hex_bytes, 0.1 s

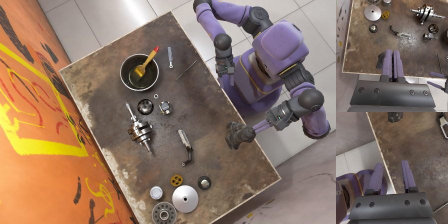R 233 1003 304, 20 64 -74, -96 0 -26, 34. L 284 815 96, -65 66 -38, -51 0 86, 2. Camera 1185, -1 98 18, 100 1 0

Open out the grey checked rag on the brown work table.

800800800800800800813800800800800800800EE1
